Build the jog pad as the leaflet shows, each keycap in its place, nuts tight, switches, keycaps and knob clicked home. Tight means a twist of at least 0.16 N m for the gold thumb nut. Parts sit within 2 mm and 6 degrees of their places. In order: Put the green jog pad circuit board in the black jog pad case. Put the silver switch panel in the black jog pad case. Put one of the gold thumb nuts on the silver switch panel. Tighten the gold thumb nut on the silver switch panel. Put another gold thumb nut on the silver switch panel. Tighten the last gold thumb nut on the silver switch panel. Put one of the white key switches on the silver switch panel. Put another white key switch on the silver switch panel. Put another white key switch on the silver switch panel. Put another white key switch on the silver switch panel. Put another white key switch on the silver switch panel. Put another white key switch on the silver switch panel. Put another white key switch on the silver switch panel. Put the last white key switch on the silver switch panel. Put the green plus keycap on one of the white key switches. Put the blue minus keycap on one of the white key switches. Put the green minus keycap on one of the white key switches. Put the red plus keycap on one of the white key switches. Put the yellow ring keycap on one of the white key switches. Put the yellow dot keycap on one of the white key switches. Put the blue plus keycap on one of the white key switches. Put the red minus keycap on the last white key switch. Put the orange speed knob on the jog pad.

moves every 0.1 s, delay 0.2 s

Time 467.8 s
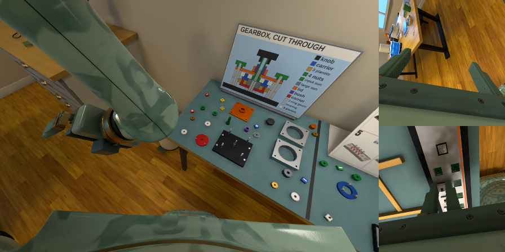C556 R670630220500600500445500417014e623540178 L440568285415553507553583518110e448477282

hold
R500501500499500500500
R500502500
hold
hold
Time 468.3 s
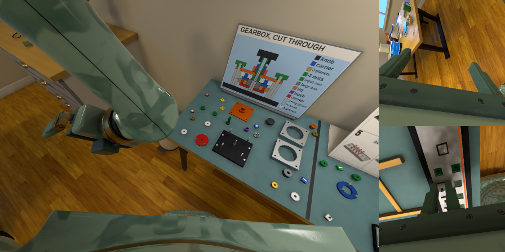C556 R670631220500600500445500417014e623540178 L440568285415553507553583518110e448477282

R500505500
R500508500
R500511500
R500513500
hold
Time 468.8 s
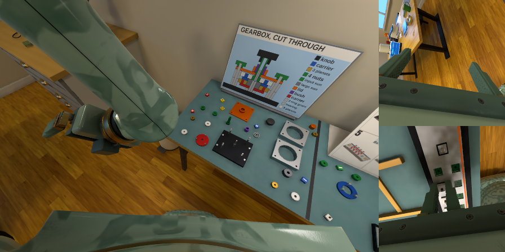C556 R670631220501600500445500417014e624540179 L440568285416553507553583518110e449477282

hold
R501507499
R501503499
R501500500
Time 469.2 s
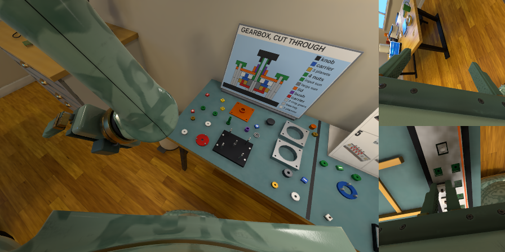C556 R670631220501600499444500417015e624540179 L440568285416553507553583518110e449477283

R501497500
hold
R500498500
hold
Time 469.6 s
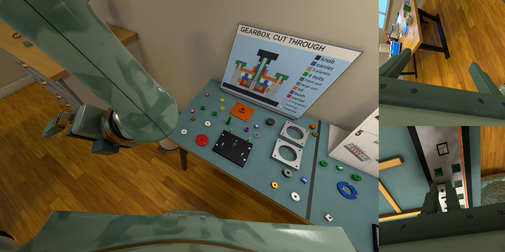C556 R670631220500600499445499417014e623540179 L440567285415553507553583518110e448477282

hold
R500499499
R499498499
R499498500
hold
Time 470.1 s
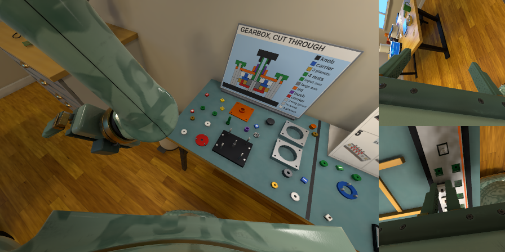C556 R670630220500600499445499417014e623539178 L440567285415553507553583518110e448477282

R500500500
hold
R500499500
R501496499
R501492498e497500497
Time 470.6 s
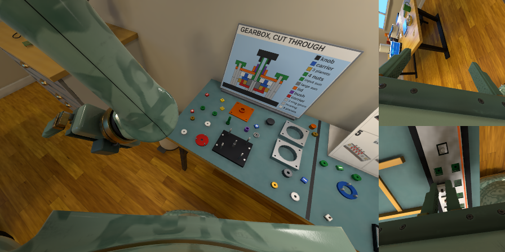C556 R670630220500600499445499417014e623539178 L440567285415553507553583518110e448477282

R502491497
R502492497
R501497499
R499502500
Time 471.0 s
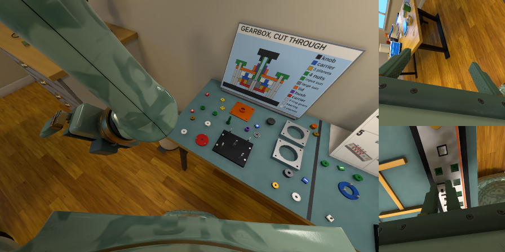C556 R670626219500600500445499417014e622538177 L440566284415553507553583518110e448476281

hold
hold
hold
R500492500
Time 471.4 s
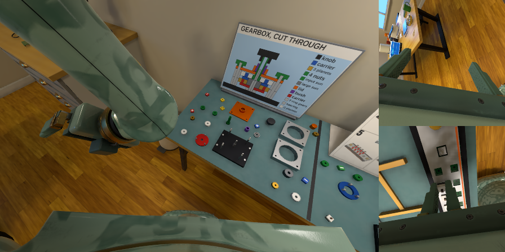C556 R670626219500600499445499417014e622538177 L440567284415553507553583518110e448476281

R498485502501500500500
R486483511502500503500
R473485522504500506500
R464490530505500508500
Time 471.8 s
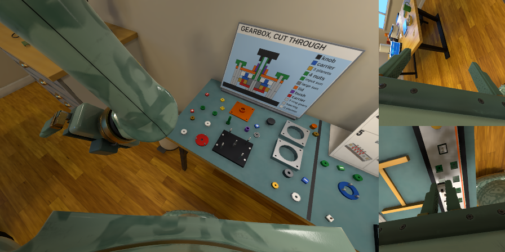C556 R670623220500600500445500417014e622536176 L440567284415553507553583518110e448476281

R460495534506500510500e499506498
R459498535507499510500e501511501
R459502535507499510500e503511504
R460508534506500509500e504514506
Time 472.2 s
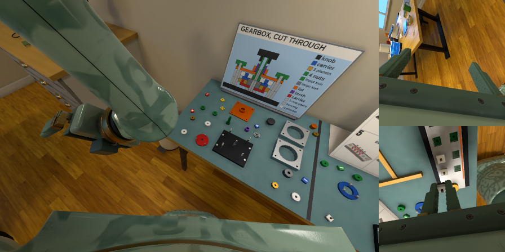C556 R655620233488599508444500417014e621536175 L440567285415553507553583518110e448477282

R463514531506500509500e505517508
R474518522505500508500e504517507
R487520512504500505500
R495519504
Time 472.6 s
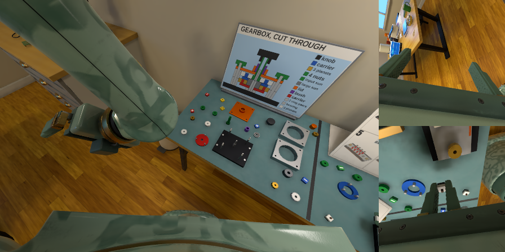C556 R639624246476596516445500416014e623541178 L440567285415553507553583518110e448477282

R499516501
R500511500500500500500
R500507500
R500504499
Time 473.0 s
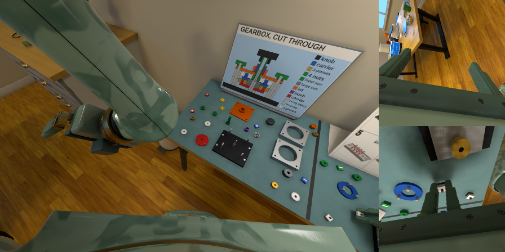C556 R637632248473594518445500416014e624546180 L440567285415553507553583518110e448477282

R500502499
hold
hold
hold
